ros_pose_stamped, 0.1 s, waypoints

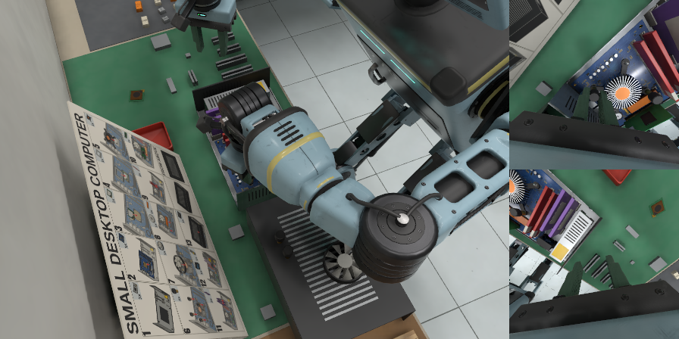R 401 -278 956, -1 0 -100, 70 -71 -1, 43. L 461 -12 859, 0 0 -100, -89 -45 0, 17. Base. Camera 668 400 1641, -24 -45 -86, -87 50 -2
right_pose: {position: {x: 0.4012, y: -0.2780, z: 0.9559}, orientation: {x: -0.925, y: -0.380, z: 0.002, w: 0.002}}
right_gripper: {position: 0.0428}
left_pose: {position: {x: 0.4615, y: -0.0116, z: 0.8588}, orientation: {x: -0.851, y: 0.524, z: 0.002, w: 0.001}}
left_gripper: {position: 0.0167}
base: {forward: 0.0000, left: 0.0000, turn_left: 0.000}

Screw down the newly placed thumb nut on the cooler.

right_pose: {position: {x: 0.4010, y: -0.2773, z: 0.9558}, orientation: {x: -0.927, y: -0.374, z: 0.000, w: 0.001}}
left_pose: {position: {x: 0.4612, y: -0.0115, z: 0.8591}, orientation: {x: -0.861, y: 0.509, z: 0.002, w: 0.001}}
left_gripper: {position: 0.0137}
base: {forward: -0.0003, left: -0.0003, turn_left: 0.000}
